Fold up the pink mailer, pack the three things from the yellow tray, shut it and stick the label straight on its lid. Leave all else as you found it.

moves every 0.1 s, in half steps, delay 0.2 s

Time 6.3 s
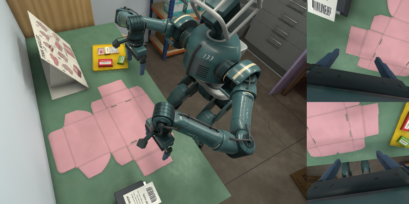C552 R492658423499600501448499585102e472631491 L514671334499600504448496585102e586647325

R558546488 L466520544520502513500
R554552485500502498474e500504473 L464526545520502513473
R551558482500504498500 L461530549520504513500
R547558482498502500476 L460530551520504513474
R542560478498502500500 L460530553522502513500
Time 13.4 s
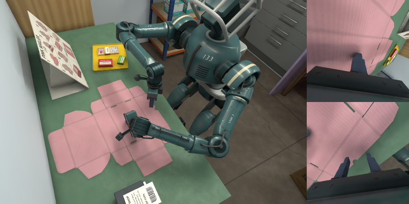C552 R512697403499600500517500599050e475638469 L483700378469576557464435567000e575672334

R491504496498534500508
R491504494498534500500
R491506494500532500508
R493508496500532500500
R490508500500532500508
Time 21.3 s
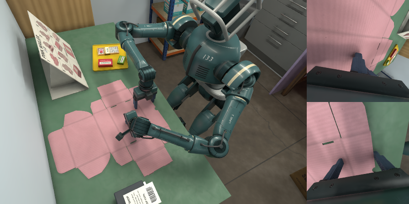C552 R502704406498600500587502548090e473640474 L483700378468576557464435567000e575672334

R495478497500500500496
R495484497
R495494497498500500497
R497498497
R500500498500500500497 L502514500498500498500
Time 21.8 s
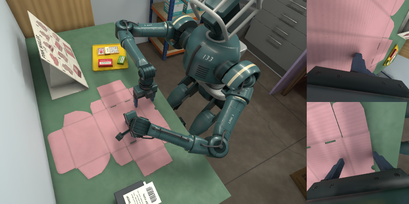C552 R501701406498600500587502549084e473639474 L483700378468576557464435567000e575672334

hold
R500500500500500500497
hold
R498502500500500500497
hold
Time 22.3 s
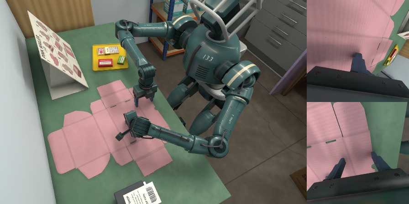C552 R501700406498600500587502549078e473639474 L483700378468576557464435567000e575672334

R498502500500500500497
R500500500
R500500500500500500497
hold
R498500500500500500497
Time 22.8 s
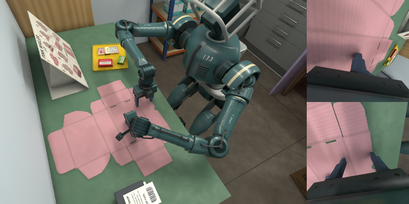C552 R501700406498600500587502549069e473639474 L483700378468576557464435567000e575672334

hold
R500502498500500500497
R500502498
R500502500500500500497
hold
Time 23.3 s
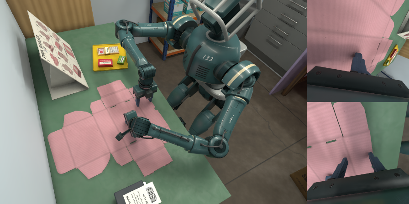C552 R501700406498600499587502549063e473639474 L483700378468576557464435567000e575672334

R498500500500500500497
hold
R498500500500500500497
hold
R500502500500500500497
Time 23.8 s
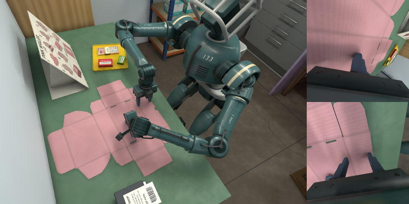C552 R501700406498600499587502548054e473639474 L483700378468576557464435567000e575672334

hold
R500500498500500500497
hold
R498500500500500500497
hold
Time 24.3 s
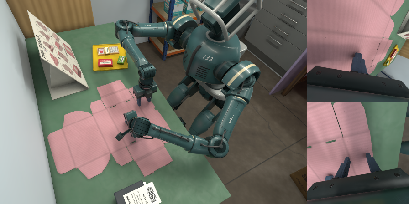C552 R501700406498600499587502548048e473639474 L483700378468576557464435567000e575672334

R500502500500500498497
hold
R498500500500500500497
R498500500
R500500500500500500497
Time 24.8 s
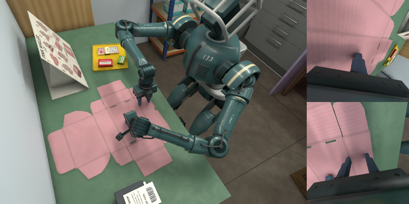C552 R501701406498600499587502548039e473639475 L483700378468576557464435567000e575672334

hold
R500502498500500500497
hold
R498502500500500500497
hold
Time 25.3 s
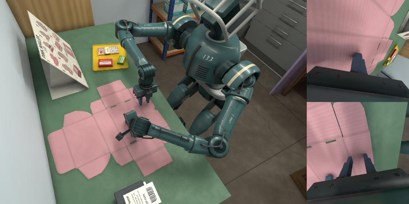C552 R501701406498600499587502548033e473639475 L483700378468576557464435567000e575672334

R500500500500500500497
hold
R498500500502500500497
hold
R500502500500500500497
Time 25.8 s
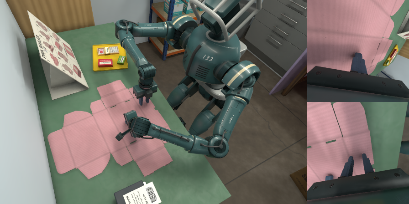C552 R501700406498600500587502548024e473639474 L483700378468576557464435567000e575672334

hold
R498500500500500500497
R498500498
R500500498500500500497
hold
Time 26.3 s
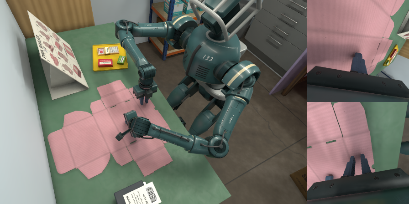C552 R501700406498600500587502548018e473639474 L483700378468576557464435567000e575672334

R498500500500500500497 B496500500
B484500500
R500500500500500500497 B469500500
B455500500
R502500502500500500497 B448500500
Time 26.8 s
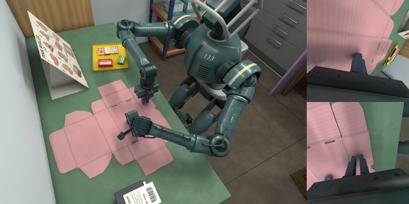C552 R504701408498600500587502548008e475639476 L485700380467576557464435567000e577672335

B449500500
R500500500 B456500500
B468500500
B484500501
hold
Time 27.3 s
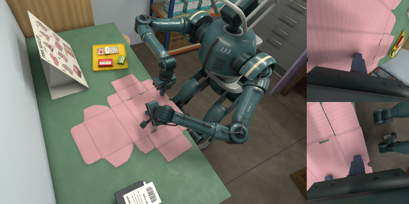C552 R528700423497600500587502548000e500639491 L509700395467576556464435567000e601672351

hold
hold
hold
hold
R505500503496498507510 L498502500500500500500
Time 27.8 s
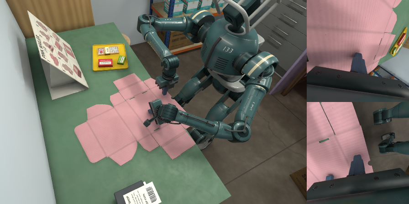C552 R528700423498600500587502549000e500639492 L510700396468576557464435567000e602672351

R513498507491494514523 L498504500
R516496510488494518500
R516496512488494518529 L500506500
R514498509487492520500
R511498506485492521514
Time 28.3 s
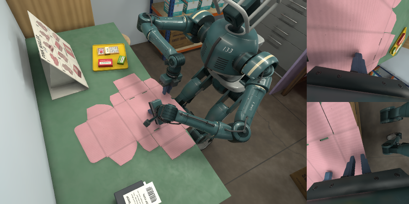C552 R531699425486599492584517552027e500636492 L510700396468576557464435567000e602672351

R509500504485494521500
R505500503485498523500
R502502502485500523500
R502504502485500523500
R500506500485500521500
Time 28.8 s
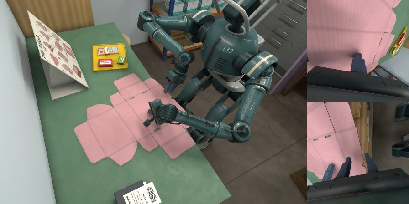C552 R533699426465591477576542551041e501634490 L510700396468576557464435567000e602672351

R498510498486500519500
R495518497491500512500
R491524494
R486522491
R484518488
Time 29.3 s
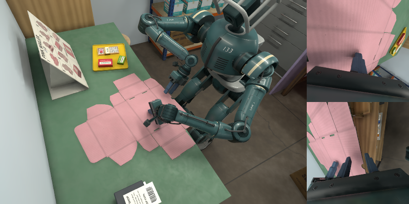C552 R533701426453582468569557546041e502635486 L510700396468576557464435567000e602672351

R490508492
hold
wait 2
R498500500
R497498497
R497492497503500497500
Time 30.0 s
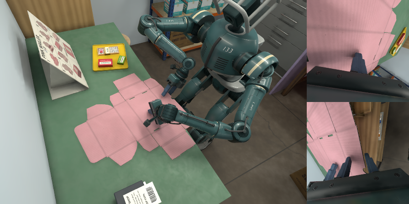C552 R530704424453583468569556546041e502637486 L510700396468576557464435567000e602672351

R498488500506500493500
R498486500506500491500
R498486498506500489500
R497484497508500490500
R495482497509500488500e499484512
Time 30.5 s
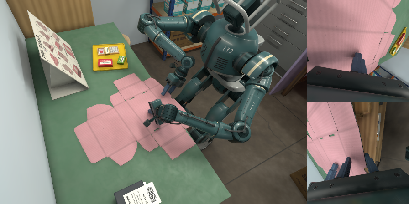C552 R530702424457586471571552548041e502635488 L510700396468576557464435567000e602672351

R493482494509500488500
R493480492509500488500
R490480492509500488500
R488480491507500485500
R486480489507500487500
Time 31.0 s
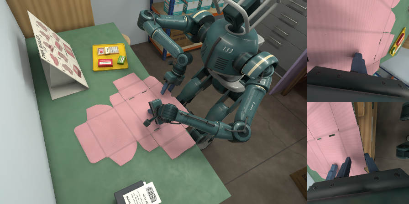C552 R529698423468592479576538552042e501632491 L510699395467576557464435567000e602672351

R487482487509500488500
R485484486509500488500
R485486486507500487500
R488492491504502493500
hold
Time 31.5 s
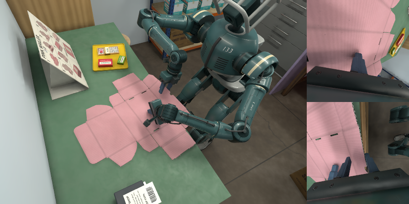C552 R527694422481597488580523555042e501632493 L510700395467576556464435567000e602672351

R497500497
hold
R497500495500500500500
R492494490503500495500
R485490484506500491500
R481490482509500488500
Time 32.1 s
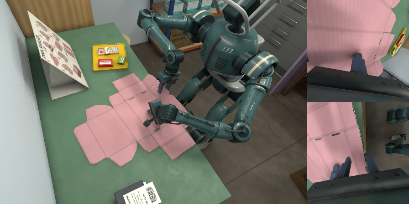C552 R525693421485598490581518555042e501632493 L510700395467576556464435567000e602672351

R481490482509500488500
R481492484509500488500
R481494484509500488500
R481494486506502491500
R481496486
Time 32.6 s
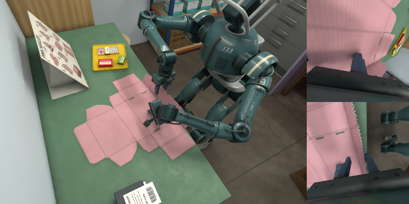C552 R521690417496600498582504556042e502633490 L510700395467576556464435567000e603672351

R481496486500500500500
R479496485
R479498485
R481502486
R481504486
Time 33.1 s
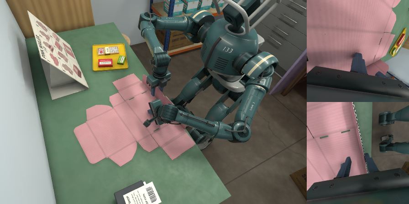C552 R516689414501600502583498556042e503634486 L510700395467576556464435567000e603672351

R481504486
R482506488
R486506489
R488506491
R491506494
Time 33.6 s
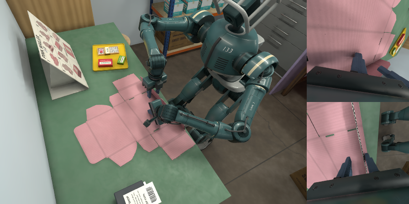C552 R512689411501600502583498556042e503634485 L510700395467576556464435567000e603672351

hold
R497504497
hold
hold
R503500503500500500503
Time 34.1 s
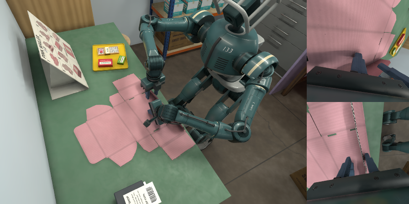C552 R511690410501600502583499556042e503635484 L510700395467576556464435567000e603672351

R509496506500500500509
R512496509
R512498509500500502505
R510498508
R510500508500500500504
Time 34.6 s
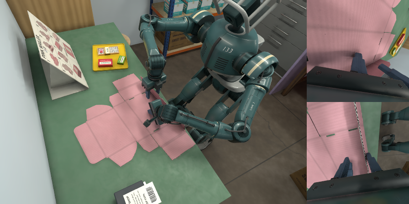C552 R512689411501600502583498556051e503634485 L510700395467576556464435567000e603672351

R514502509e498492508
R518502512
R519504514
R517506514
R510504508
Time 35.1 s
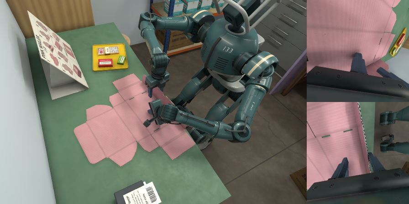C552 R516689414501600501583499556061e503633487 L510700395468576557464435567000e603672351

hold
hold
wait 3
R498500498
hold
hold
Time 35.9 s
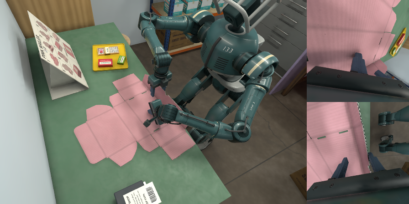C552 R519690415500600502583499556061e502633488 L510700395468576557464435567000e603672351

hold
R507506504
R514512509
R517516514
R515514514
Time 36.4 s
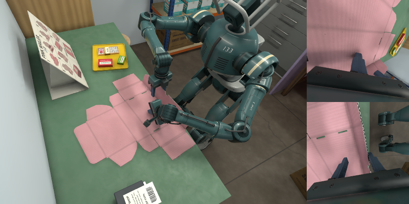C552 R520691416500600502583499556061e502633488 L510700395468576557464435567000e603672351

R510508508
hold
hold
hold
L502500502
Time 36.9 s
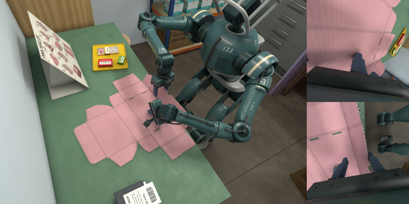C552 R523693418500600502583499556060e502634489 L510700395468576557464435567000e603672351

L498494500
L491488494
L484486488
L481494486
L479502485
L484508488
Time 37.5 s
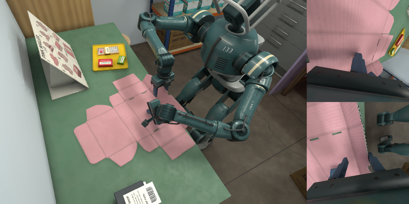C552 R523693418501600502583499556060e502634489 L508698394468576557464435567000e601670352

L491512494
L498510500
L500508500
hold
hold
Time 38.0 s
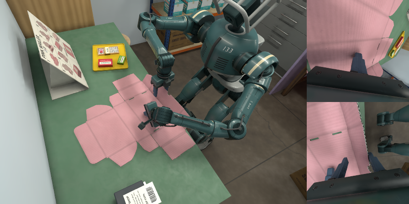C552 R523693418501600502583499556060e502634489 L505700392468576557464435567000e598670354

R493496496
R484492490
R479488483
R476488480
R472490478496500499500
R470492477493500496500
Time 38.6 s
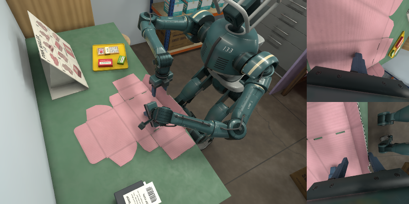C552 R520691416501600502583498556061e502634488 L505700392468576557464435567000e598671354

R472496479488500491500
R471498481484500488500
R473502484484500490500
R475504484484500490500
R477506483484500488500
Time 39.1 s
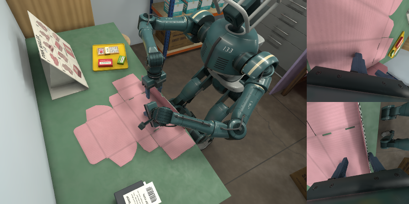C552 R513689411507600494582498557061e501636489 L505700392468576557464435567000e598671354

R475510482484500488500
R477514483484500490500
R479518485484500490500
R482522488484500488500
R484524490484500490500
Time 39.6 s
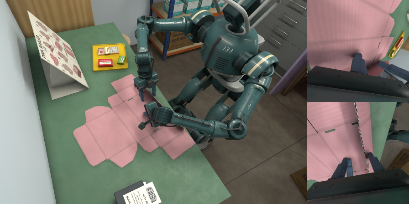C552 R506691406517596479582498557061e500642493 L505700392468576557464435567000e598671354

R486526491487500493500
R486530491493500496500
R486534491
R490530492
R495524495
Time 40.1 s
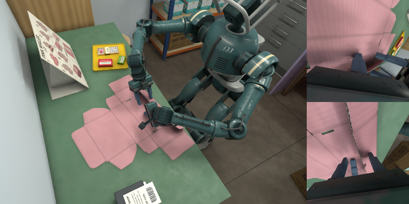C552 R503696403526591468582497557062e499649497 L505700392468576557464435567000e598671354

R495520497
R498514498 L498504500
R498510498
hold
hold
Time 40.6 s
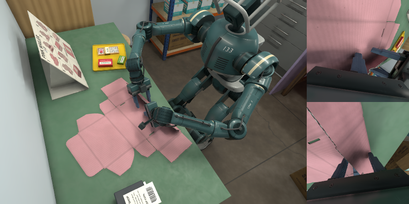C552 R502700402526591467582497557061e499651496 L505700392468576557464435567000e598671354

R499500496500494502500
R498492491500486502500
R496482489498484502500
R494476490498486502500
R490474492
R488472491
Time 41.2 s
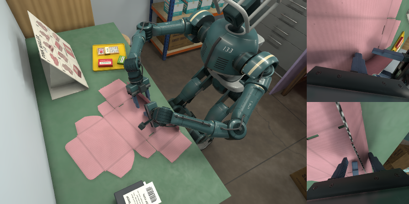C552 R501698401529591470576498565061e500650493 L505700392468576557464435567000e598671354

R488470491500498500500
R488470491
R488474489
R488476489
R488484487
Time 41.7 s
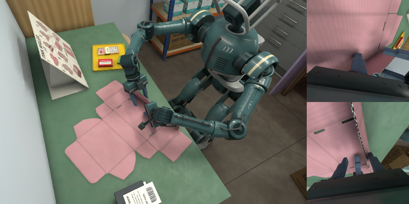C552 R498691399529591471574498567061e500647490 L505700392468576557464435567000e598671354

R488494487
R492500492
R497500497
hold
hold
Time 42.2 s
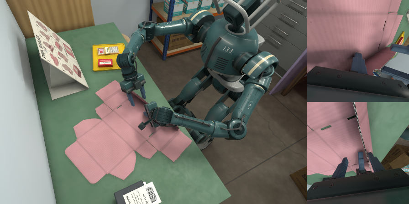C552 R495688397529591471574497567061e502645486 L505700392468576557464435567000e598671354

R504500511498496500495
R512500521497492497489
R517502526497488497500
R523502526497488497497
R530502523497492495500
R533504519497498495500 L500502500
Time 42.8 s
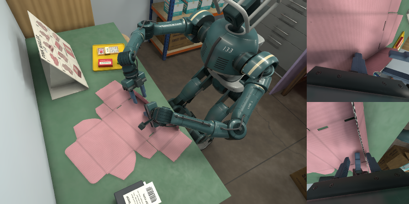C552 R498688400532590470570498571050e500646490 L505700392468576557464435567000e598671354

R533506517497500495500 L500490498
R531508517497500497495 L499480496
R529510517498500498500e495502523 L495478493495496497500
R525512518498500498500 L496486489490490492500e490478498
R520514519 L497492487486488489500
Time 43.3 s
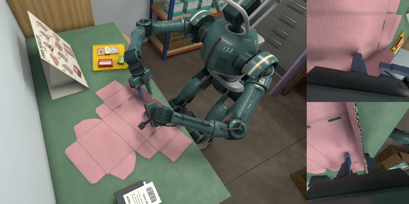C552 R506689406536588469568498573042e498649498 L505698391468576557464435567000e598670353

R517514516 L497494485486486489500
R512512509500500498500 L496498483485486486500
R503504503500500498503 L494496480483486486500
L496496481483484486500
R500500500500500500495 L496498481483484486500
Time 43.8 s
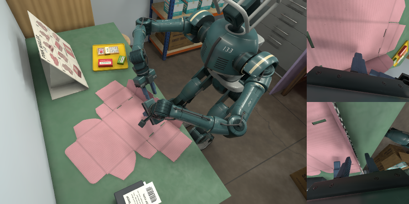C552 R512692410537587468568498573042e498649503 L503696387471585543450448569000e595664354

L496500479483484486500
L496500481483486486500
L496502481483488484500
L496502483483490484500
L498504481481494482500
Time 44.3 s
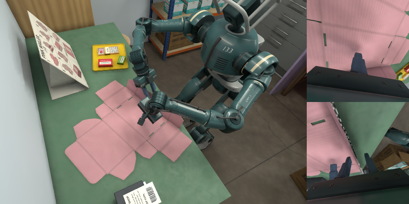C552 R512692410537587468568498573040e498649503 L502696382478594524434467568000e589657356

L500506482483498482500
L500506484483500482500
L499508485485502484500
L500512492488502487500
L501516496492500492500
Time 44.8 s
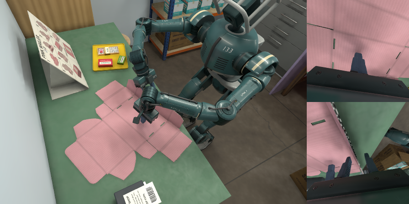C552 R512692410537587468568498573040e498649503 L501698377494599508427490568000e581652363

L500510498
L500504500
hold
hold
L500506500
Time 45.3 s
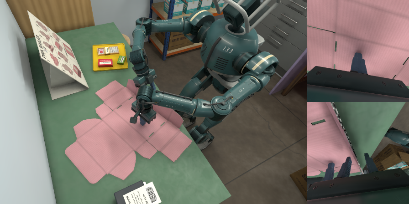C552 R512692410537587468568498573040e498649503 L501700375500600502427499569000e578652366

L500512500500500498500
L500514500
R498498500500500500496 L500514502
R493486494 L500514500498500500500
R488476489498500500491 L500518500
R485478484
